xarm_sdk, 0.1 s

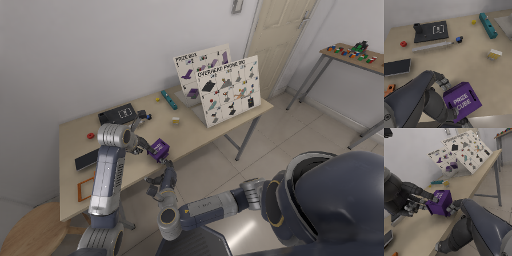R 408 23 26, 73 50 -46, 56 -83 0, 81, tips 15 -1 125, 23 95 125, 6 94 125, -10 40 66, -21 39 60. L 490 19 68, -15 -49 -86, -83 -41 38, 51, tips 16 -12 124, 23 -78 125, 6 -78 125, -10 -40 66, -21 -39 60. Base. Camera 103 -28 604, 61 -24 -75, -36 -93 0
right.set_servo_cartesian([407.9, 22.7, 26.3, -179.7, -62.9, 34.1])
right.set_gripper_position(714)
right.move_thumb(14.9, -1.2, 124.5)
right.move_index(23.2, 94.9, 125.0)
right.move_middle(6.2, 94.0, 125.3)
right.move_ring(-9.7, 40.1, 66.0)
right.move_little(-21.1, 38.9, 59.7)
left.set_servo_cartesian([489.5, 19.2, 68.0, 156.2, -20.4, -54.9])
left.set_gripper_position(451)
left.move_thumb(15.8, -11.8, 124.0)
left.move_index(23.5, -77.9, 125.1)
left.move_middle(6.2, -77.6, 125.4)
left.move_ring(-9.9, -39.9, 65.8)
left.move_little(-21.5, -39.0, 59.6)
base.move(0.0, 0.0, 0.0)

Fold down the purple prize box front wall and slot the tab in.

right.set_servo_cartesian([410.0, 24.5, 24.3, -179.6, -62.9, 34.8])
right.set_gripper_position(695)
right.move_thumb(15.0, -1.1, 124.6)
right.move_index(24.8, 91.7, 125.6)
right.move_middle(6.8, 94.5, 125.3)
right.move_ring(-9.7, 40.1, 65.1)
right.move_little(-21.4, 39.4, 59.4)
left.set_servo_cartesian([486.9, 16.5, 56.5, 156.4, -20.0, -54.9])
left.set_gripper_position(453)
left.move_thumb(16.8, -11.8, 125.0)
left.move_index(23.5, -78.4, 125.0)
left.move_middle(6.2, -77.5, 125.4)
left.move_ring(-9.9, -40.0, 65.8)
left.move_little(-21.2, -39.1, 59.6)
base.move(0.0, -0.1, 0.0)
